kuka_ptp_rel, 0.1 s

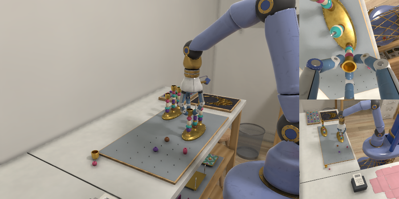R joints 22 15 0 108 0 57 -148, 443 -156 956, 0 0 -100, -59 81 0, 23, tips 0 -19 146, 17 9 146, -17 10 146. Torso joints 480. Base. Camera 92 715 1330, 50 -80 -33, -85 -53 0

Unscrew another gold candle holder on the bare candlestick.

PTP_REL {A1 -0.04, A2 0.07, A3 0.04, A4 -0.09, A5 -0.04, A6 0.04, A7 -0.28}
GRIP(7.9)
